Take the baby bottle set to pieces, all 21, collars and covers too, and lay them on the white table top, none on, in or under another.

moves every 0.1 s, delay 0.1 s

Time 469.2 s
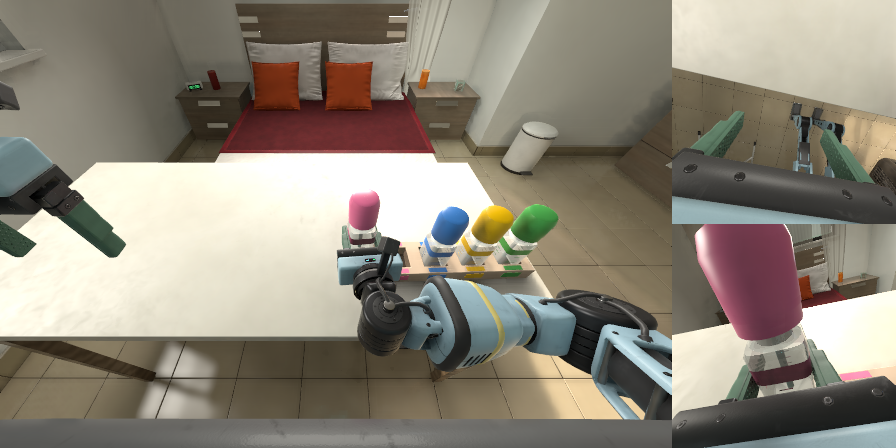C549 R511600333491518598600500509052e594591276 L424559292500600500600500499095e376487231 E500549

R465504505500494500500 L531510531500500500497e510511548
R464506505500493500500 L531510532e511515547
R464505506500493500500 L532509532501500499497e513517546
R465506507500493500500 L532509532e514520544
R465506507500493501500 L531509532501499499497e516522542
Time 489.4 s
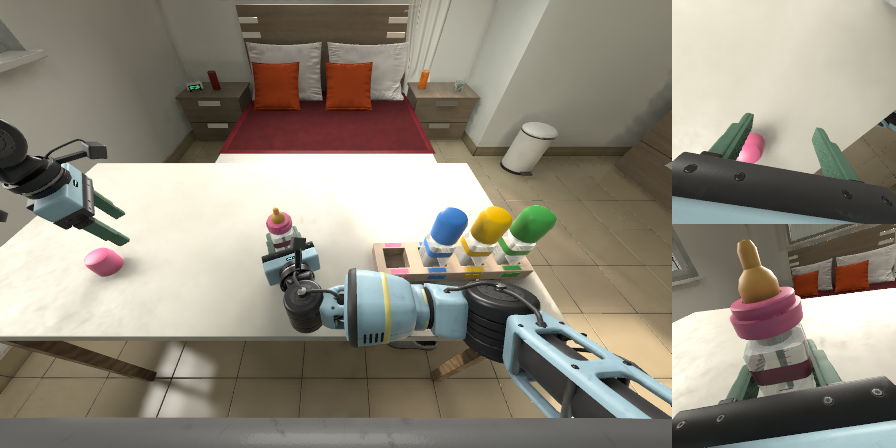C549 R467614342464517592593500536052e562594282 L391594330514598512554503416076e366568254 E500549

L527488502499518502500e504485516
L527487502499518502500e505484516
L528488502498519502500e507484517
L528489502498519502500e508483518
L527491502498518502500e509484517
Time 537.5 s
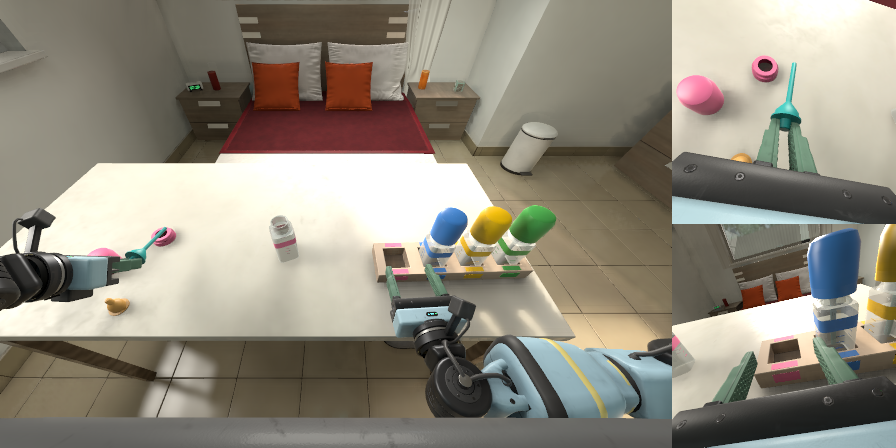C549 R539609313495517598600500505073e618589257 L395607316507577563600497493013e353542218 E500549

R530502504e521481487 L499529499
R529502504500501500500 L500525500500500500500
R527502503500501500500 L500518500
R517501501 L500510499
R506500500
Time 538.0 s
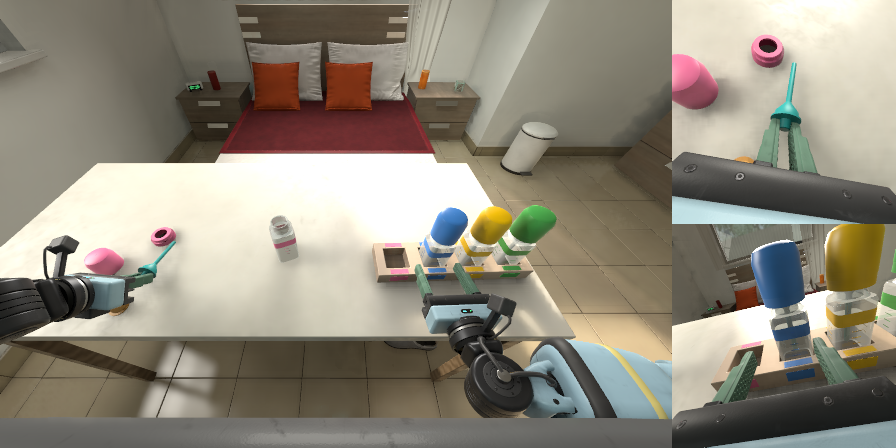C549 R555610315497517598600500503073e630580249 L394621315506576565600500490013e353545221 E500549

hold
hold
hold
L500501500
L500502500
L500503500
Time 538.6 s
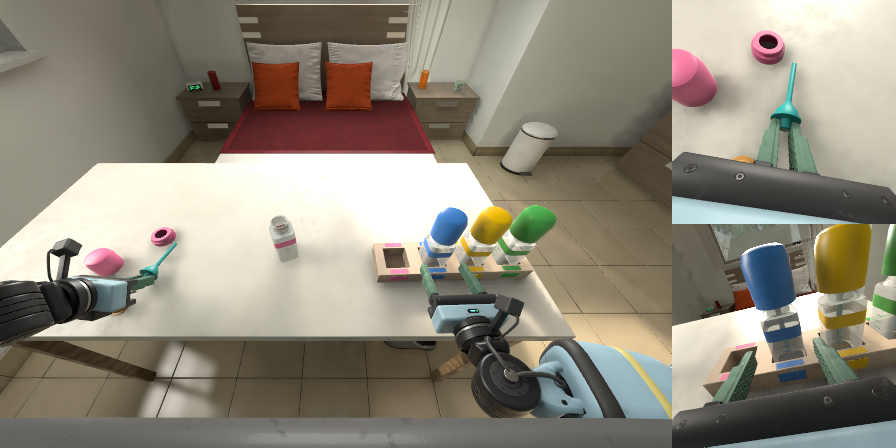C549 R556610315498517598600500502073e631579248 L394622315506576565600500490013e353545221 E500549

hold
L499502500
L499502500
L500502500
L500502500
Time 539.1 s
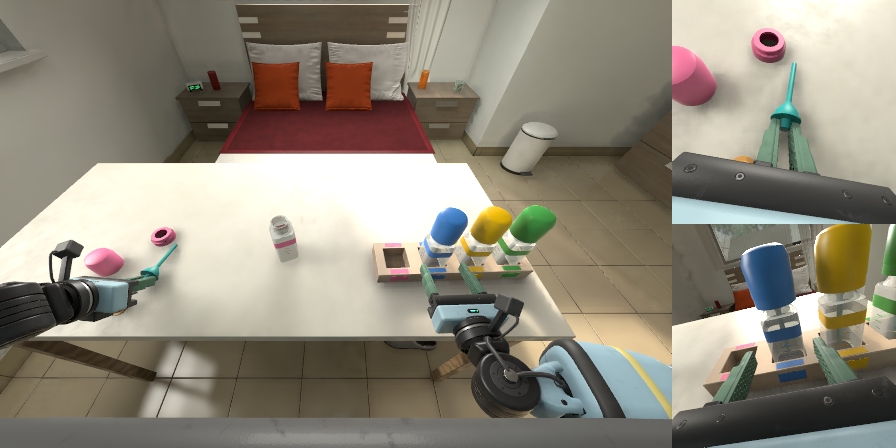C549 R556610315498517598600500502073e631579248 L394623315506576565600500490013e353546222 E500549

L500502500
L500503500
hold
L500500500
hold
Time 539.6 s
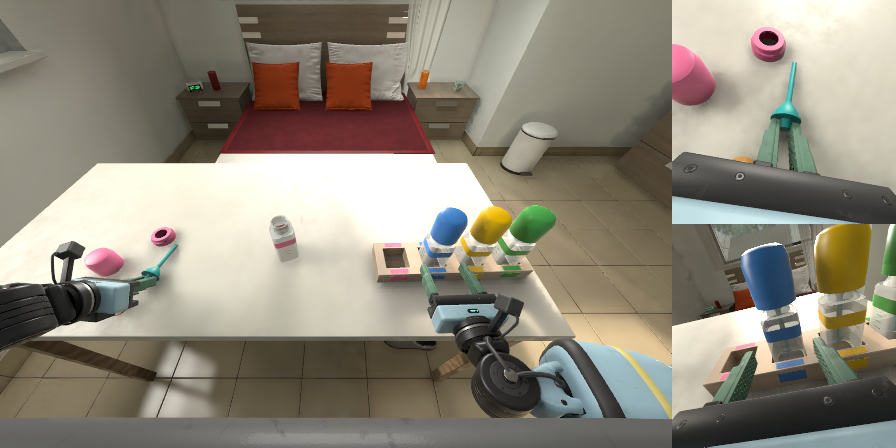C549 R556610315498517598600500502073e631579248 L394624315506576565600500490013e353546222 E500549

hold
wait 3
R500501505 L500500500500500500514
R500501510 L500500500500500500515
R500502512
R500502512
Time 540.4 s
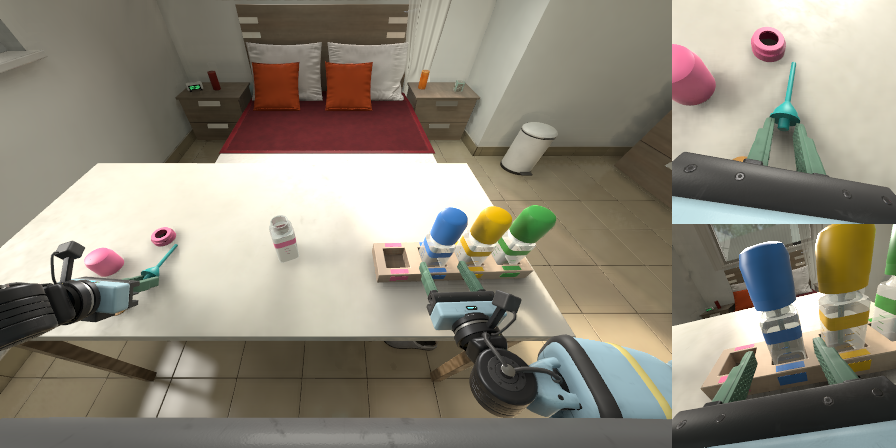C549 R556610317498517599600500502073e630579249 L394623315506576565600500490028e353546222 E500549

R499502512
R500501511
R500501510 L500495499
R500502510 L500489498
R500501510 L500486498
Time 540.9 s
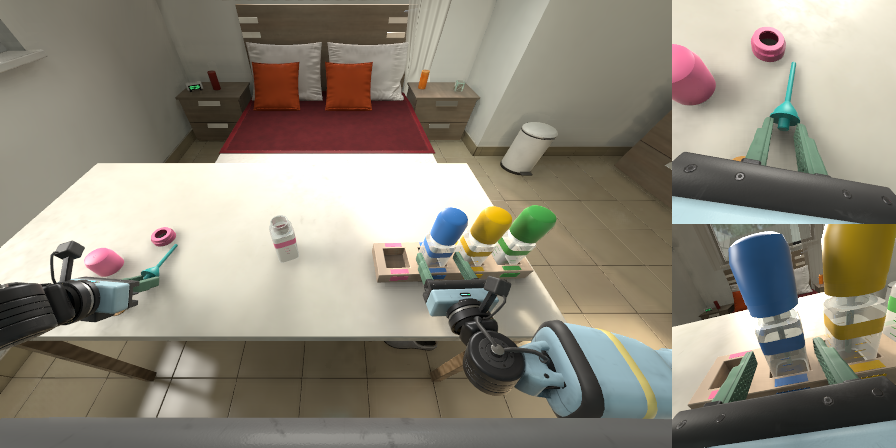C549 R556611323498517598600500502073e629579251 L394623315506576565600500490028e353546221 E500549

R500500509 L500486498
R500501509 L499487498
R499501509 L500486498500500500506
R499500510 L500481499
R500500510 L500476499500500500506
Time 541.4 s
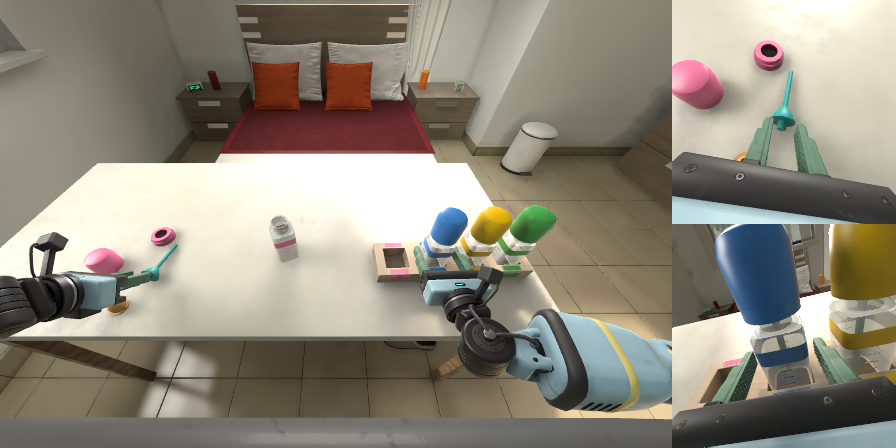C549 R556611328498517599600500502073e628579253 L394615314506576565600500490034e353542218 E500549

R500501509 L500473499
R500501508 L500474499
R500500505 L500484499
hold
L500500500
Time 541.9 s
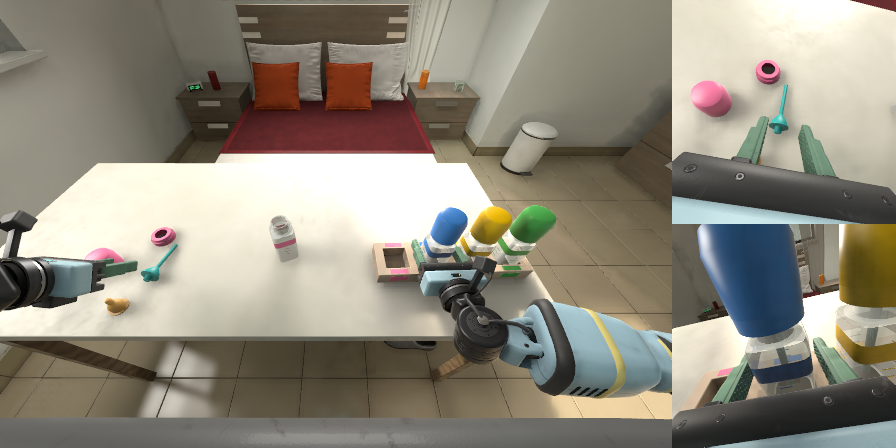C549 R556612333498517598600500502073e627579255 L393603313506576565600500490040e353538214 E500549

hold
R500500500500500500468
hold
hold
hold
hold
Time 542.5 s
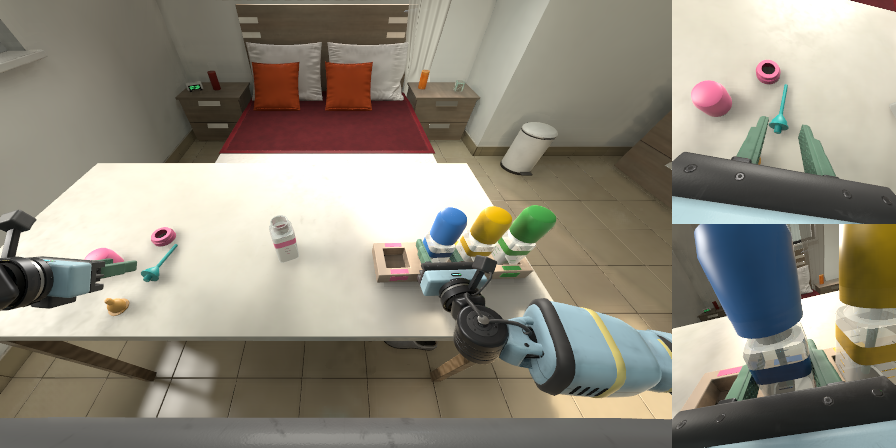C549 R556612333498517598600500502052e627579254 L394603313506576565600500490040e353538214 E500549

hold
R500497500 L514493505497504501505
R499493500 L529486510494508502509
R499489501 L535484511492509503500
R500488500e502492503 L534484510492509503505
R499487500 L533483510492509502500
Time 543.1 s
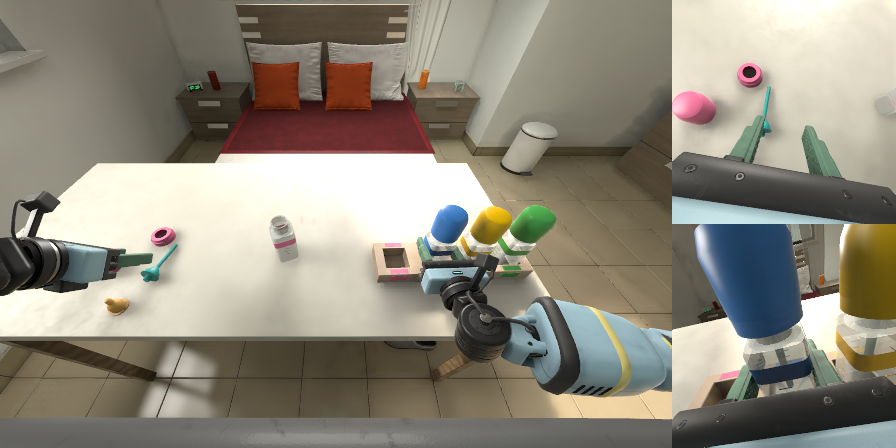C549 R556609333498517598600500502051e627578255 L403598316510580559598502481049e353543222 E500549

R499486500 L533483510492509502504
R499486500 L534483510492509503500
R498486500 L533483510492509503505e514508546
R483491501500498500500 L534483510492509503500
R467497503500496500500 L534484510492509503505
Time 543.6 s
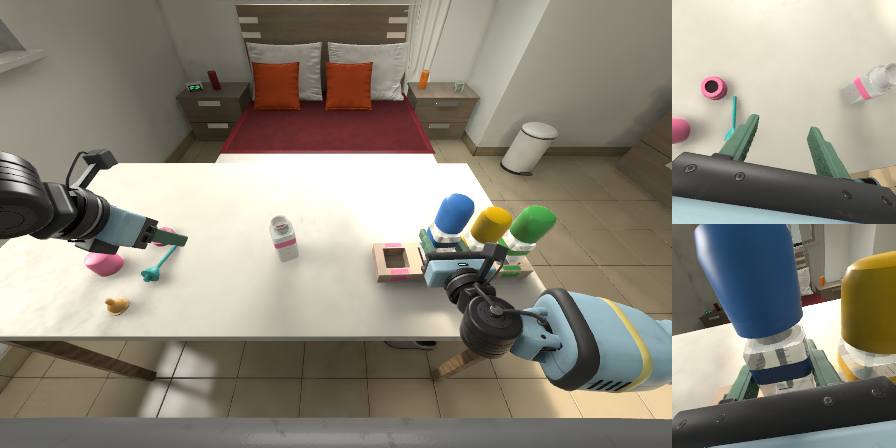C549 R556602333498517598600500502051e628575256 L421589321514589544593502464063e358551245 E500549

R460500504500496500500 L534486510492509502500
R459500504500495500500e474511523 L534487509492509502503
R459500503500495500500 L536488508493510503500
R459499503500495500500 L537489508494511504500
R459500503500495500500 L537491508495511504500
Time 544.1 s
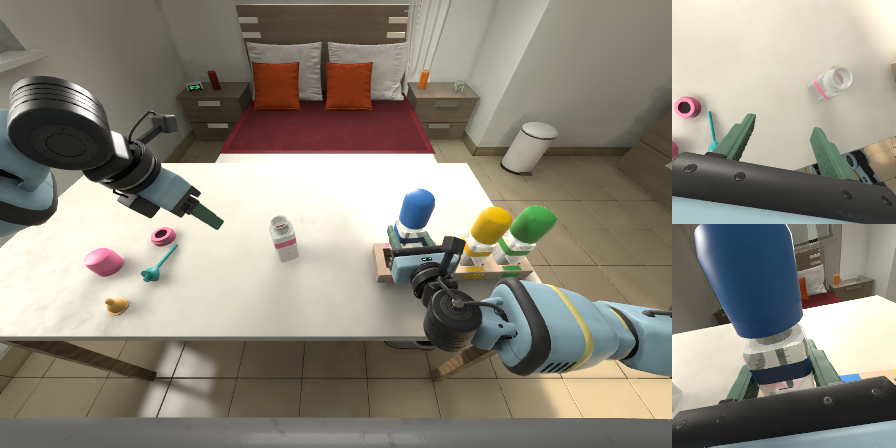C549 R535601335490517598599500510051e616581267 L440581326516595527586501448071e371551268 E500549

R460499503500495500500 L537492507495512505500
R460500503500495500500e472505517 L537494507496512505500
R461501503500494500500e472504517 L538495507496512504505
R462504505500494500500e475504513 L538496507496512504500e537491525
R465508506500493500500e477505510 L538497507496512505500e538489523
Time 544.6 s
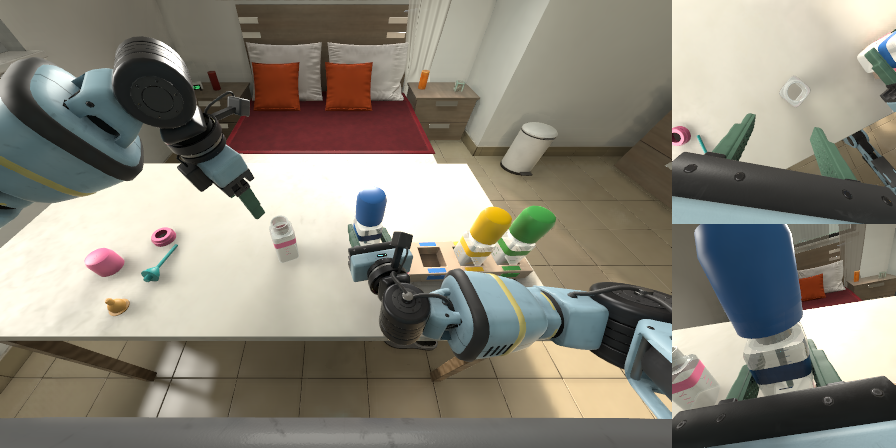C549 R514601337481517597598500520051e601585277 L461577330512598515572502431076e390549286 E500549

R468510507500492500500e481503507 L537496507497512505500
R471514507499492500500e484504505 L537498506496512505500e539489517
R473515507499492501500e485503504 L537496507496512504500e541486515
R476517506500493500500e486504503 L537497507496512504500e542484513
R485515504500496500500e491504501 L537496507497513504500e544485510
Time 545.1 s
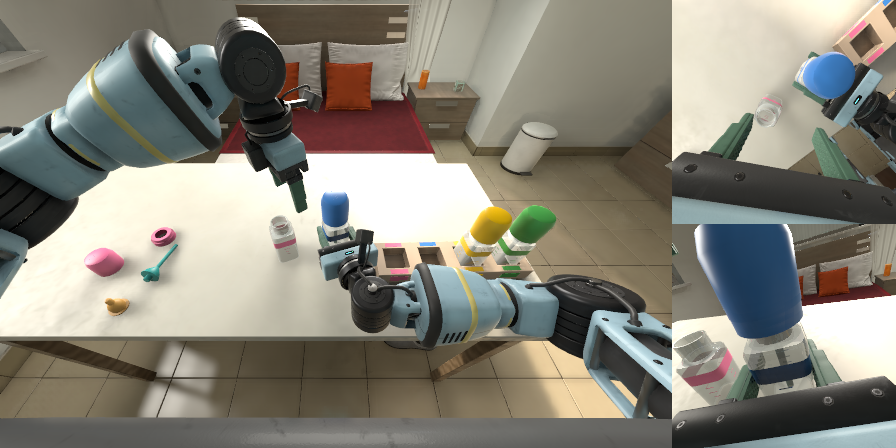C549 R496607341468517593595500533051e590588281 L481576333506600505554501416076e412542297 E500549

R494512501 L535496506497512504500e543489507
R500507499500499500500 L522498504498507503500
hold
R500501500 L499501500
hold
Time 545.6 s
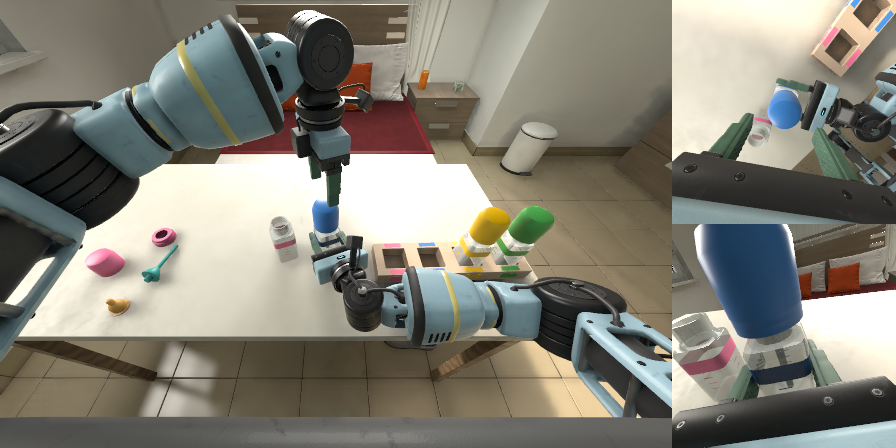C549 R492613342464517592593500537051e587590281 L495575336500600500540500408076e429538300 E500549

hold
hold
R500501500
R500502500
R500503500
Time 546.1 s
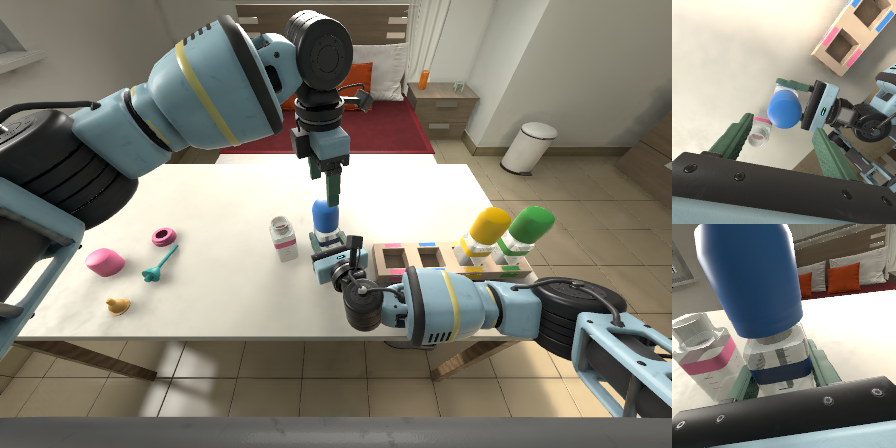C549 R492613342464517592593500537051e587590281 L494575336500600500540500408076e429538300 E500549

R500503500
R500503499
R500502499
R500502500
R500503500
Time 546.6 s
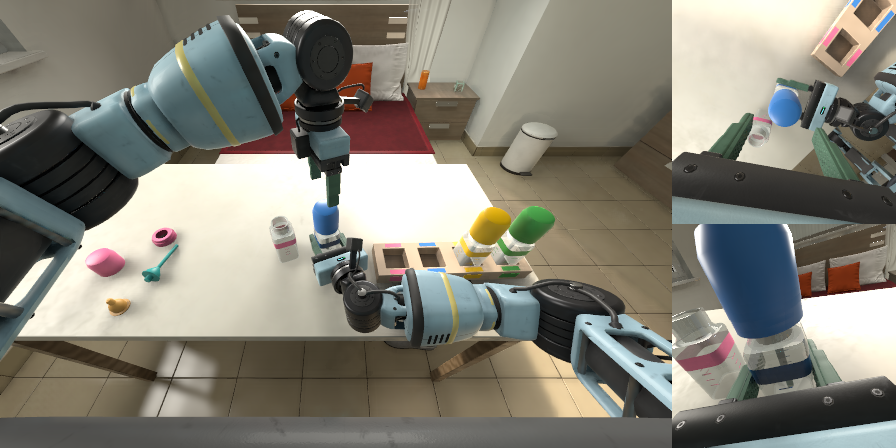C549 R492615342464517592593500537051e587590280 L494575336500600500540500408076e429538300 E500549

R500500500
hold
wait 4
L500513499
L500526499
L500532499
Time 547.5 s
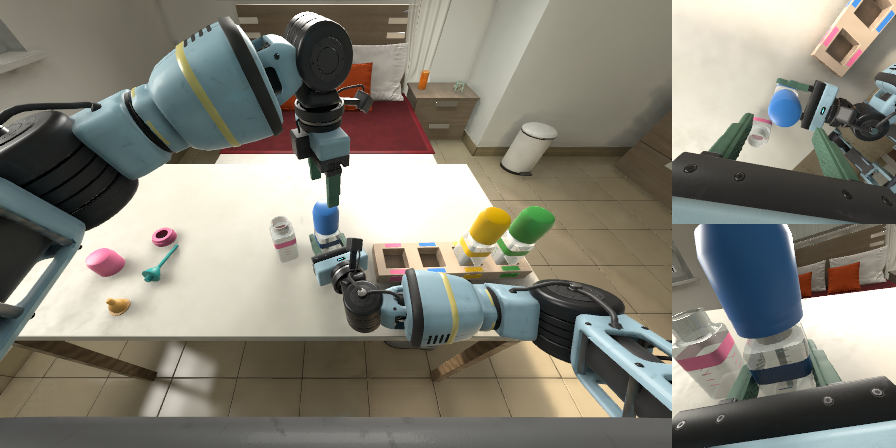C549 R492615342464517592593500537051e587590280 L494577336500600500540500408076e428539300 E500549

L500530499
L500527500
L500524500
L500521500
L500516500
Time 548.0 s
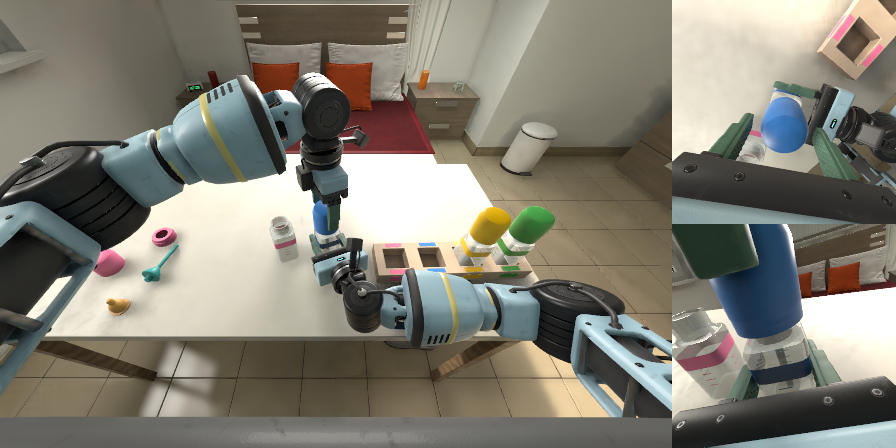C549 R492615342464517592593500537051e587590280 L495593336500600500540500408076e427548300 E500549

L500508500
L500502500
hold
L500500500500500500468
hold
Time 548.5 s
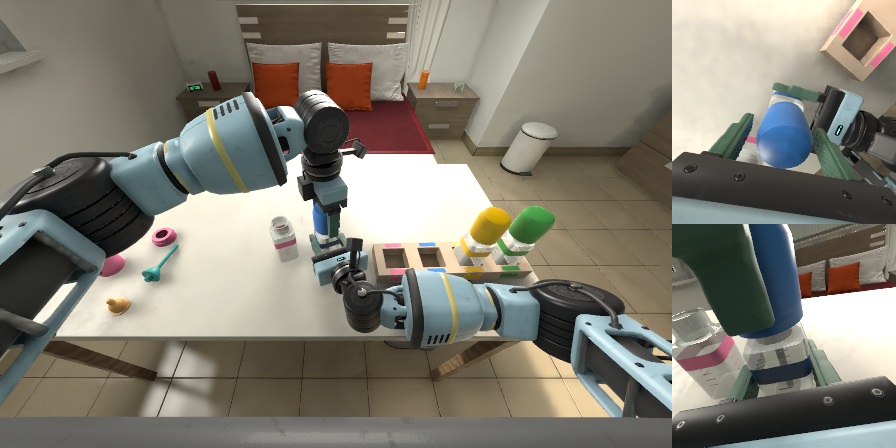C549 R492615342464517592593500537051e587590280 L494597336500600500540500408075e427551299 E500549

hold
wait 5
L500499500
L500496500
L500494500
L500493500
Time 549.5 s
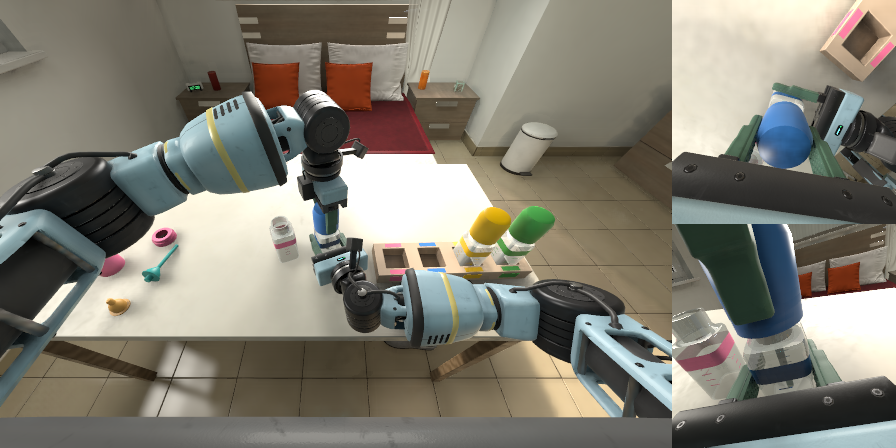C549 R492615342464517592593500537051e587590280 L494597336500600500540500408055e427550299 E500549

L500494500
L500494500e500493500
L500494500
L500495500
L500497500
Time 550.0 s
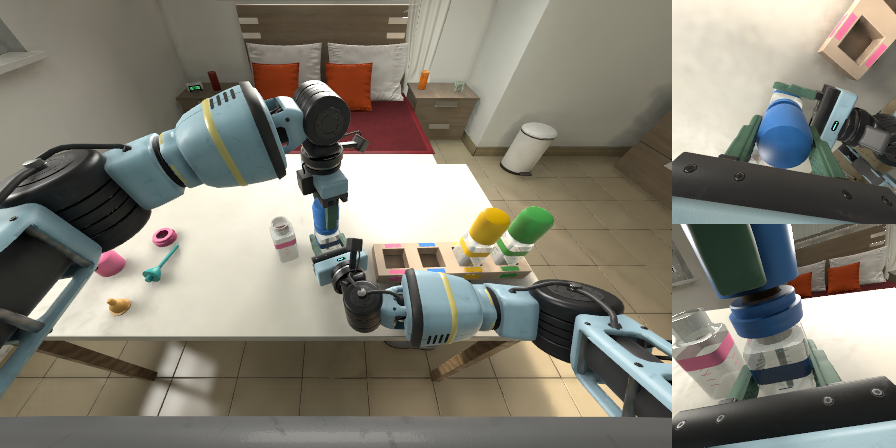C549 R492615342464517592593500537051e587591280 L494593336500600500540500408055e427548300 E500549

hold
L500499500
hold
hold
L500486500500505500500
L500473500500510500500
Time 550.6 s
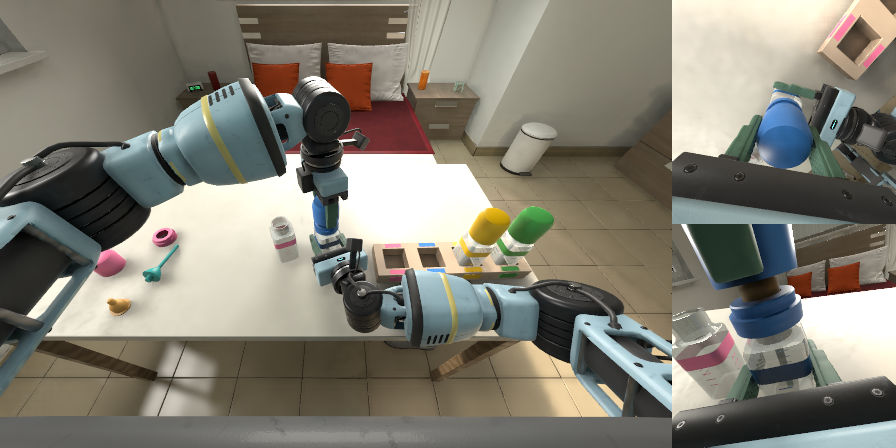C549 R492615342464517592593500537051e587591280 L494592336500600500539500408055e427548300 E500549

L496471503500513500500
L490479507500514500500
R499500500 L482490514500516500500
L476501519500517500500
L473507521500517500500
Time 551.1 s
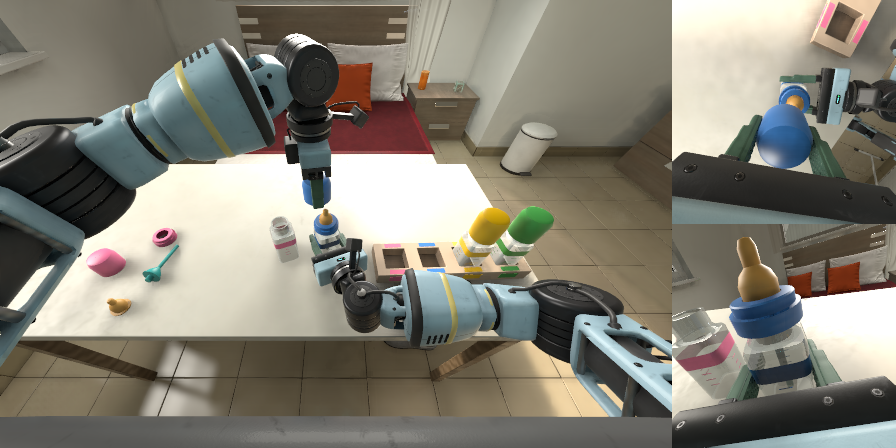C549 R492615342464517592593500537051e587591280 L489581340500600500513500401055e426542300 E500549

L473507520500517500500
L473507520500517501500
L473507521501517501500
L473508521501518500500
L474508520500518500500
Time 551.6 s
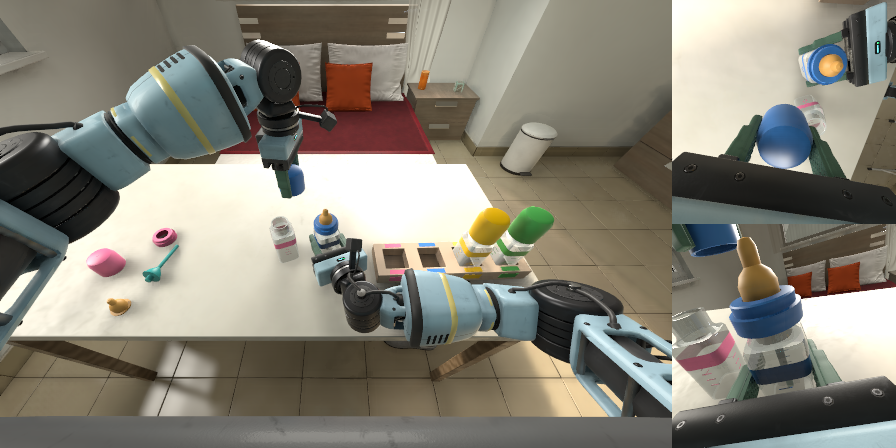C549 R492615342464517592593500537051e587591280 L475585351500600500481500402055e420543299 E500549

L474508519500517500500
L476510519500517500500
L479514517500515500500e497501499
L484519513501512500500
L488525509501507500500
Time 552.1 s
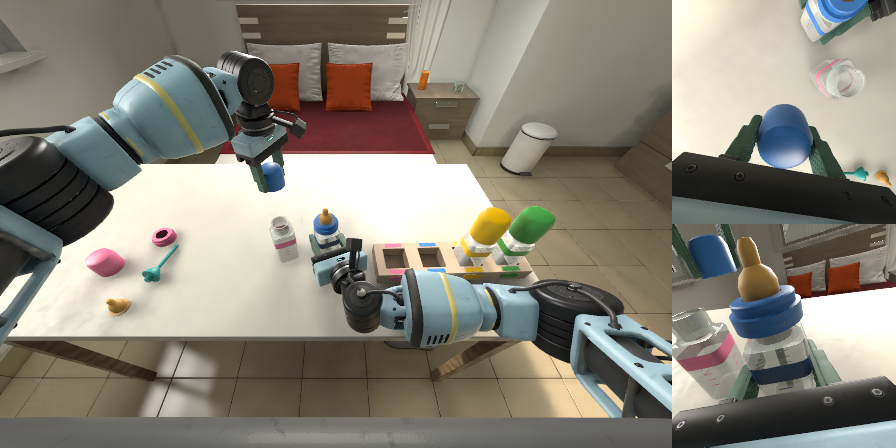C549 R492614342464517592593500537051e587590280 L462591361500600500453500412055e418544298 E500549

L493530505
L497533503
L499534501
L500534500
L500533500
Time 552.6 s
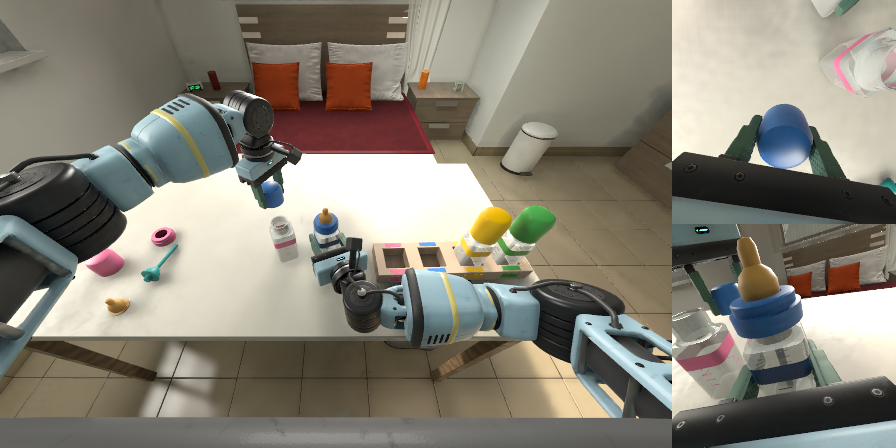C549 R492614342464517592593500537051e587590280 L459607363500600500449500414055e418551298 E500549

L500533500
L500532500
L500526500e505509499
L500517500
L500508500
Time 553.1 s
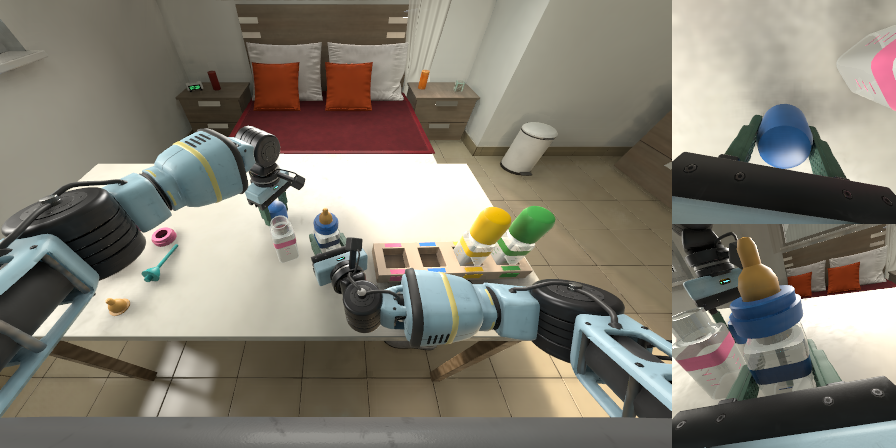C549 R492615342464517592593500537051e587591280 L459624363500600500449500414055e420560297 E500549

hold
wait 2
L500500500
L500501500
L500502500
L501503500
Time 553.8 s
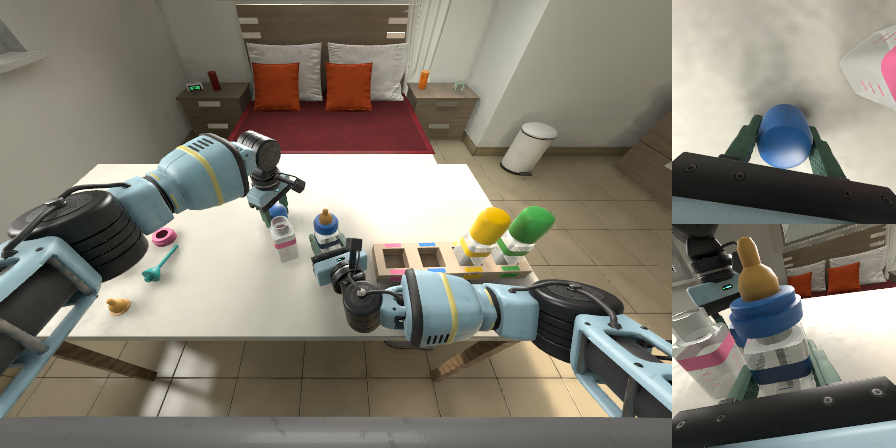C549 R492615342464517592593500537051e587590280 L459626363500600500449500414055e421561297 E500549

L501503500
L500503500
L500503500
L500504500
L500500500
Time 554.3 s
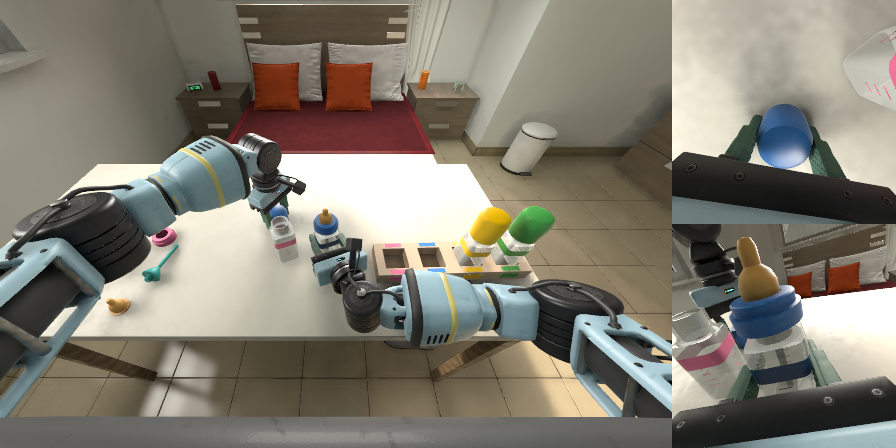C549 R492615342464517592593500537051e587590280 L459627363500600500449500414055e421562297 E500549

hold
hold
hold
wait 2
L500500500500500500517
hold
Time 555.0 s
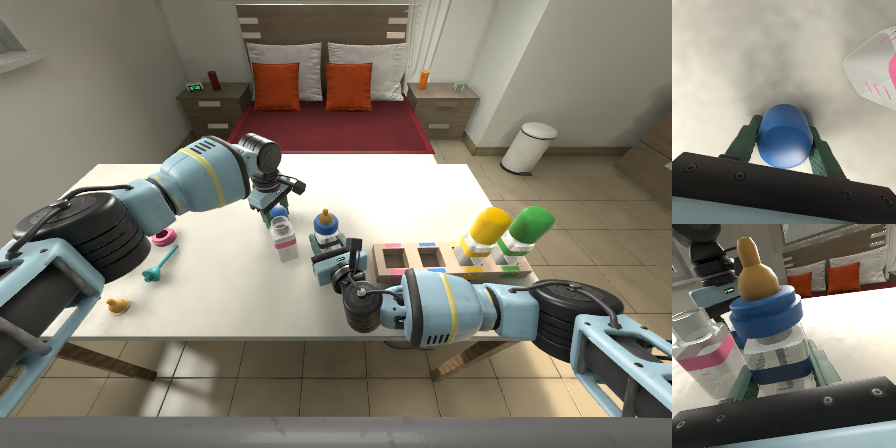C549 R492615342464517592593500537051e587590280 L459627363500600500449500414055e421562297 E500549

hold
hold
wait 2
L500485499500501500500
L500470499
L500464500
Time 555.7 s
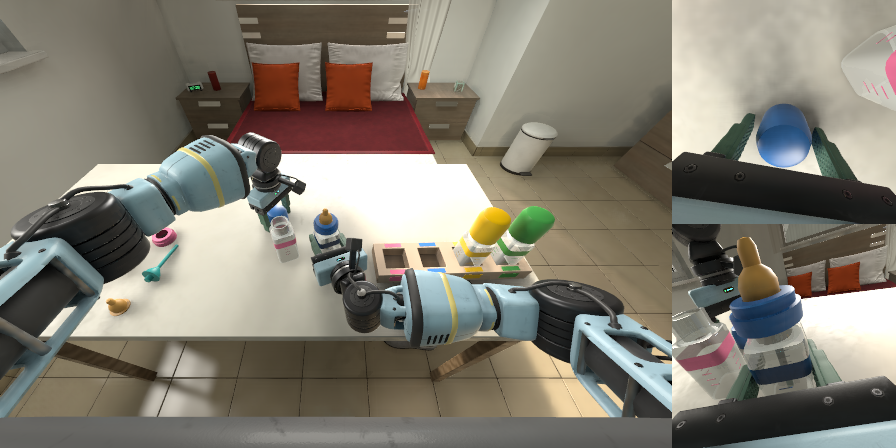C549 R492615342464517592593500537051e587590280 L459625363500600500449500414072e420561297 E500549

L500466499499501501500
L501465500499508501500
L501464500500515500500
L501465499500518500500
L501467498500518500500e498480501
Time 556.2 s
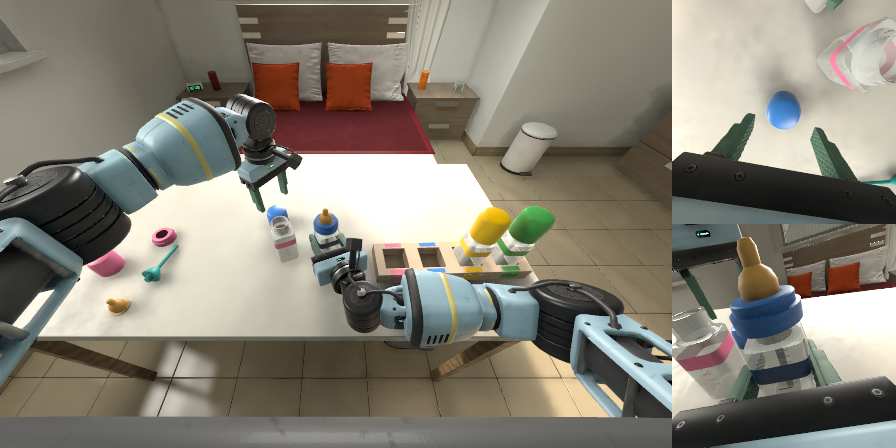C549 R492615342464517592593500537051e587590280 L459605363500600500439500421072e418552298 E500549

L505471496500518500500
L509475493500518500500
L515480489499518500500
L519484487500518500500
L524489483500518500500
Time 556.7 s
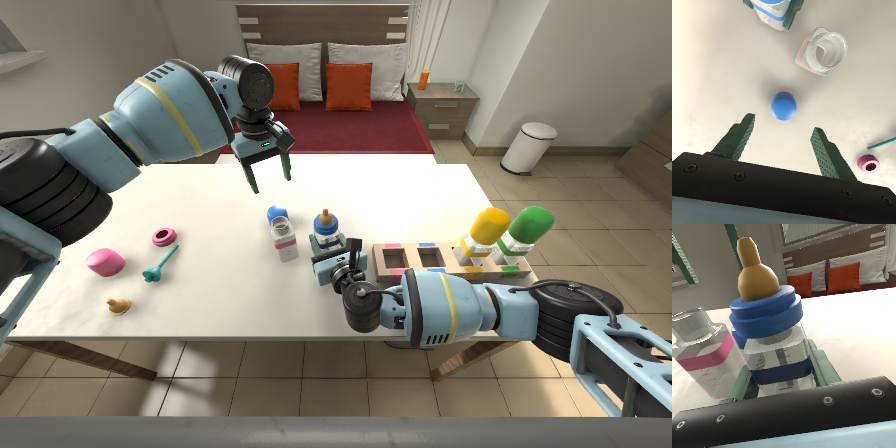C549 R492615342464517592593500537051e587591280 L463591360500600500416500446072e418544298 E500549

L527493480499518500500
L528495478499519500500
L528495478500518500500
L528495479500518500500
L528495479500518500500e509496502
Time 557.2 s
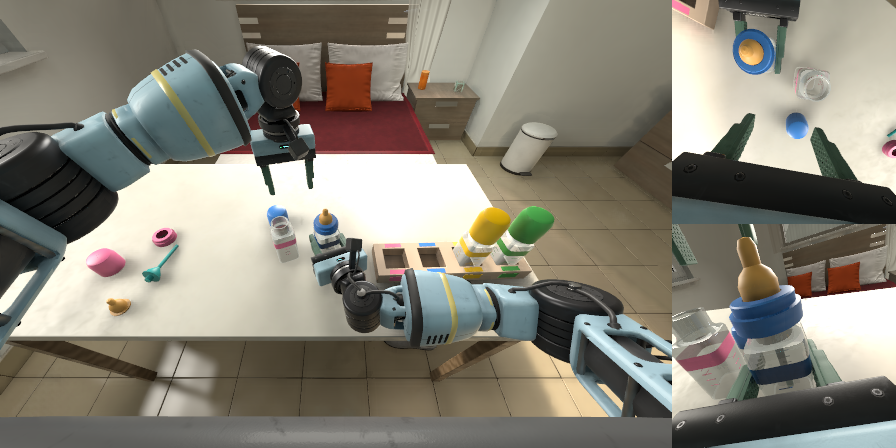C549 R492615342464517592593500537051e587591280 L477586349499600500403499478072e420543299 E500549

L528495478499518500500e511495502
L527496479499518500500e511497501
L524500482500518499500
L518507486500518499503
L511514492500518500500
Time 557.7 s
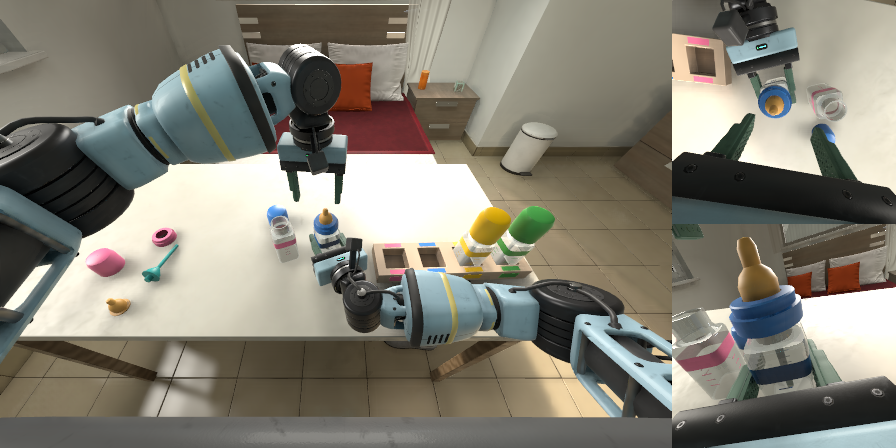C549 R492615342464517592593500537051e587590280 L492584338500600500401500512072e426542300 E500549

L505519497500518500500
L501523499499518500495
L499523500499517500500
L500514500500511500500
hold
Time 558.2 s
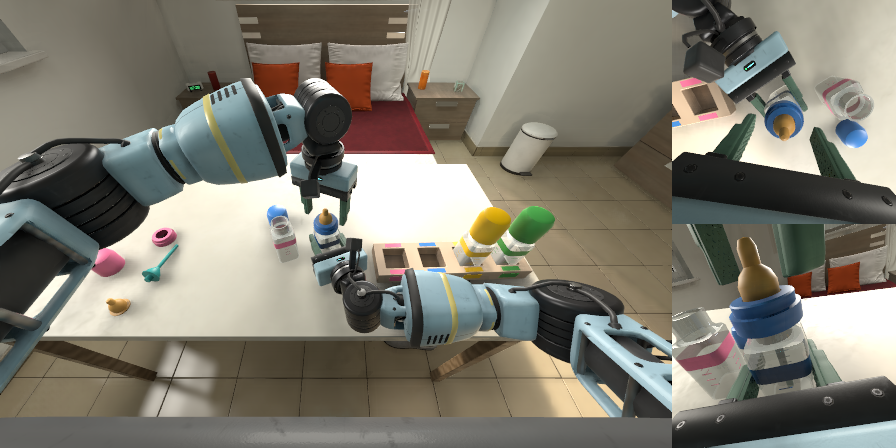C549 R492615342464517592593500537051e587590280 L495594336499600499410500544070e427547300 E500549

L500500500
hold
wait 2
L500503500
L500507500
L500509500
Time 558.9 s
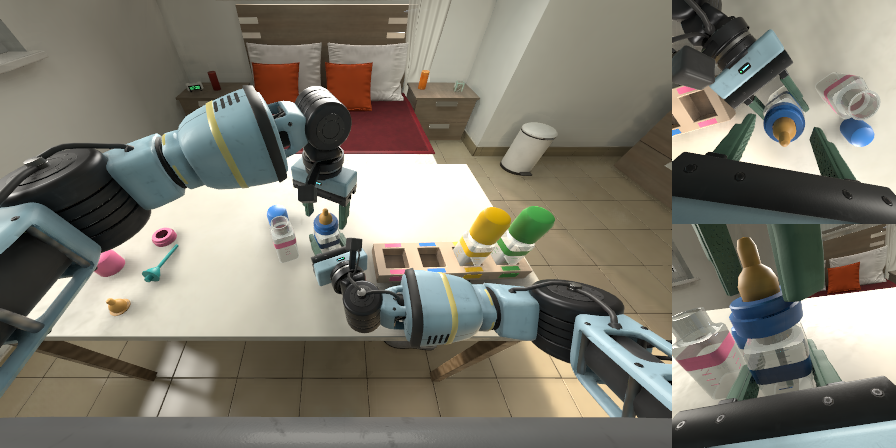C549 R492615342464517592593500537051e587590280 L495596336500600500412500547070e427548300 E500549

L500509500
L500508500
L500508500
hold
hold
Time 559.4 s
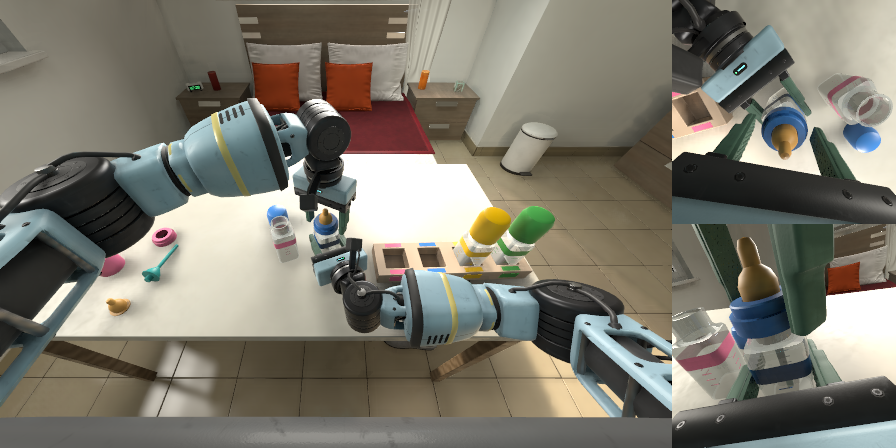C549 R492615342464517592593500537051e587590280 L495600336500600500412500547070e427551299 E500549

L500500500500500500474
hold
hold
hold
L501500500
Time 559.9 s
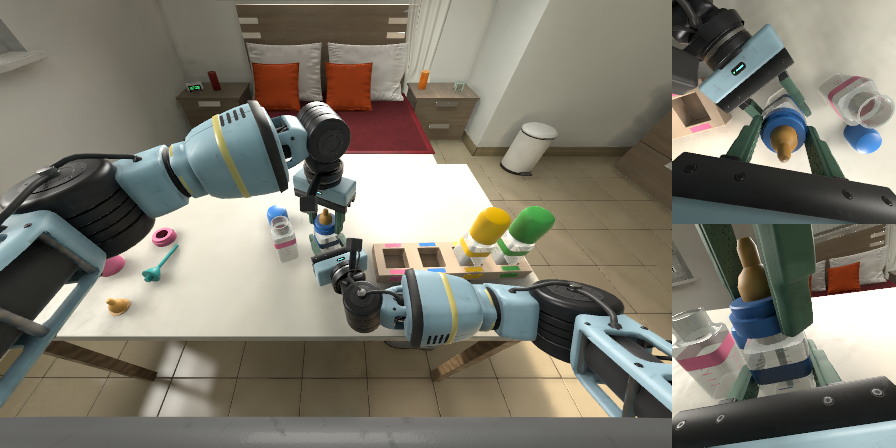C549 R492615342464517592593500537051e587590280 L495601336499600500412499547053e427551299 E500549

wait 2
L500500500500481499500e499498500
L500500500500463499500e499499500
L500500500500455500500e500501500
L500500499500455500500
L500500499500455500500
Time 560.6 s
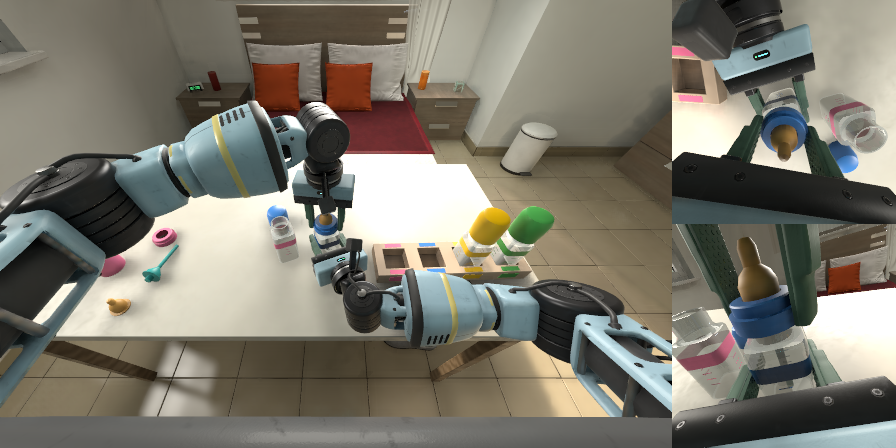C549 R492615342464517592593500537051e587591280 L495601336500600500400500505052e427551299 E500549

L500500500500456500500
L500500500500456500500
L500500500500456500500e501500500
L500500500500455500500e500499500
L500500499500455500500
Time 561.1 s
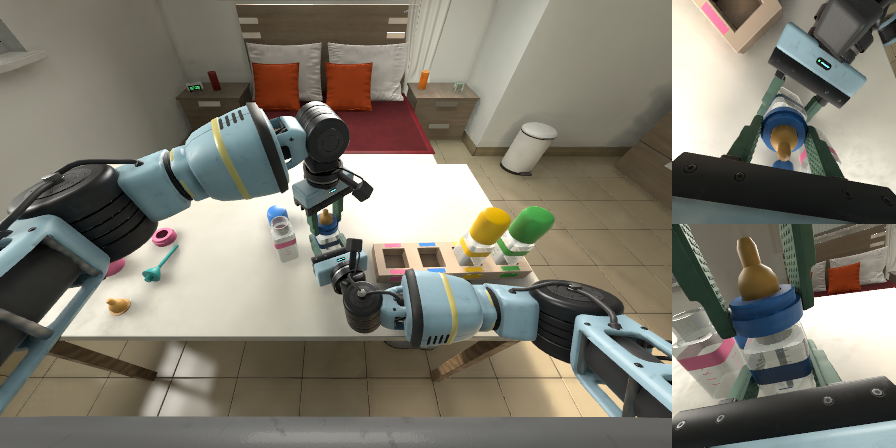C549 R492615342464517592593500537051e587591280 L495601336500600500429500430052e427553299 E500549

L500500499500456500500
L500500500500456500500
L500500500500455500500
L500500500500455501500e501501500
L500500500500456501500e501500500
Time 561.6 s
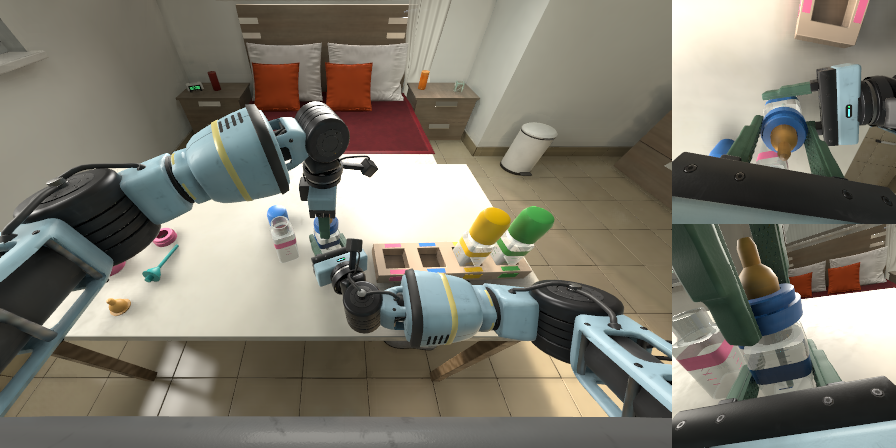C549 R492615342464517592593500537051e587591280 L495601336500600500504500400052e427555299 E500549

L500500500500456500500e501502500
L500500500500455500500e501504500
L500500499500455500500e501504500
L500500500500456500500e502504499
L500500500499456500500e502504499
